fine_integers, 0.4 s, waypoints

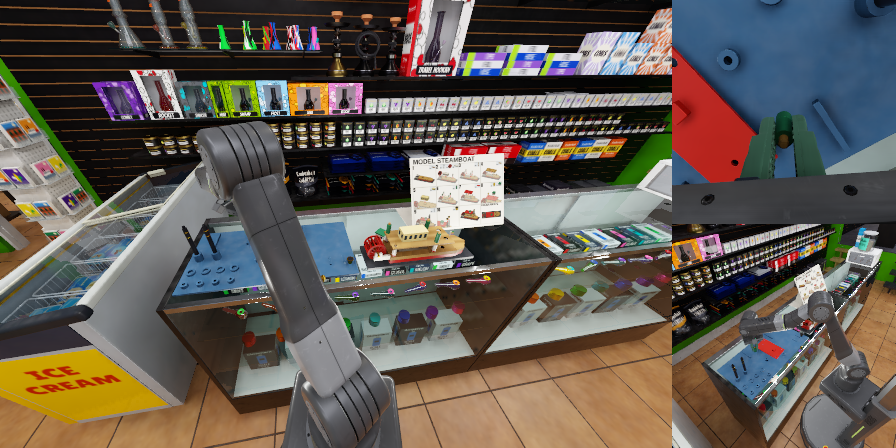R 527 356 89, 0 1 -100, 29 96 0, 13. Head 4 36. Camera -81 8 579, 81 6 -59, 7 -100 0
52676,35619,8865,-4568,-31029,-84,1338,691,6281

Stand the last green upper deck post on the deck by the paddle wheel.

51592,20136,10873,-4584,-31032,-10,648,710,6283
